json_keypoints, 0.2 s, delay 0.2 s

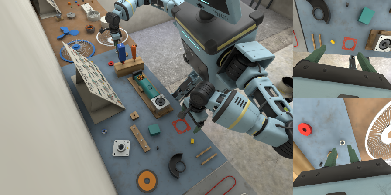R 435 -463 60, 0 0 -100, 0 -100 0, 34. L 313 320 166, 0 0 -100, 0 -100 0, 100. Base. Camera 660 586 861, -25 -54 -81, -92 39 3
{"right": {"points": [435.4, -463.1, 179.7, 435.0, -435.8, 59.8, 434.8, -489.9, 59.7]}, "left": {"points": [313.6, 320.0, 286.4, 313.6, 259.7, 166.6, 313.0, 379.6, 166.2]}, "base": [0.0, 0.0, 0.000]}

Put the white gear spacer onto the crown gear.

{"right": {"points": [434.9, -464.6, 145.7, 435.0, -437.4, 25.7, 434.8, -491.6, 25.7]}, "left": {"points": [313.5, 320.1, 286.3, 313.5, 259.8, 166.5, 312.9, 379.7, 166.1]}}
